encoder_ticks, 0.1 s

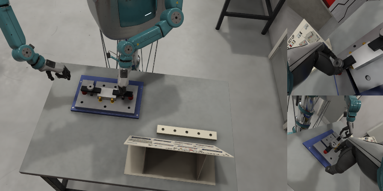R joints 38 103 -87 105 149 -38 -113, 211 -458 182, 0 0 -100, 40 92 0, 41, tips 15 8 124, 15 85 125, 6 43 74. L joints 43 -15 -88 67 8 -67 65, 357 -196 112, 0 0 -100, -90 44 0, 19, tips 15 -21 125, 16 -66 126, 7 -45 62. Torso joints 518. Base. Camera 1033 -456 1180, -47 27 -84, 44 90 4
2476,3219,1060,3240,3746,1614,766,41,15,8,124,15,85,125,6,43,74,2538,1879,1051,2813,2141,1285,2788,19,15,-21,125,16,-66,126,7,-45,62,518,0,0,2048

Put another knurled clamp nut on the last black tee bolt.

2476,3219,1060,3240,3746,1614,766,41,15,9,124,15,85,125,6,44,74,2538,1879,1051,2814,2140,1285,2789,19,15,-19,125,16,-68,126,7,-45,64,518,0,0,2048
